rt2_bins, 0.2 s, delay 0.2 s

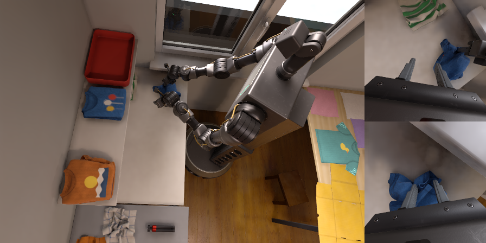R 585 -68 49, 24 -6 -97, -24 -97 0, 40. L 528 142 170, 48 -12 -87, -25 -97 0, 50. Base. Camera 235 658 1434, 6 -35 -93, -84 -52 14

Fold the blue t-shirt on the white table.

0 128 128 128 128 128 128 208 128 128 128 128 128 128 139 128 128 128
